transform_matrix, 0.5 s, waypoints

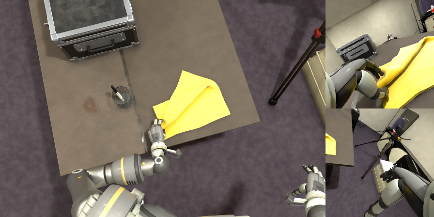R 632 -305 254, 0 0 -100, 100 0 0, 81, tips 13 -10 103, 18 89 104, 3 89 105, -11 90 102, -24 88 86. L 585 210 21, 46 10 -88, -58 -72 -38, 30, tips 13 -19 104, 20 -61 105, 6 -62 105, -8 -34 54, -18 -33 48. Camera 451 115 1181, 17 11 -98, 50 -87 -1
right matrix: 0.001 1.000 0.000 0.632 1.000 -0.001 -0.001 -0.305 -0.001 0.000 -1.000 0.254; gripper: 0.081; thumb: 0.013 -0.010 0.103; index: 0.018 0.089 0.104; middle: 0.003 0.089 0.105; ring: -0.011 0.090 0.102; little: -0.024 0.088 0.086
left matrix: 0.668 -0.584 0.461 0.585 -0.692 -0.716 0.097 0.210 0.273 -0.384 -0.882 0.021; gripper: 0.030; thumb: 0.013 -0.019 0.104; index: 0.020 -0.061 0.105; middle: 0.006 -0.062 0.105; ring: -0.008 -0.034 0.054; little: -0.018 -0.033 0.048

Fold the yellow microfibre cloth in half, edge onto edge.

left matrix: 0.669 -0.584 0.460 0.571 -0.692 -0.715 0.097 0.193 0.273 -0.383 -0.882 0.044; gripper: 0.016; thumb: 0.013 -0.024 0.103; index: 0.019 -0.058 0.105; middle: 0.006 -0.059 0.105
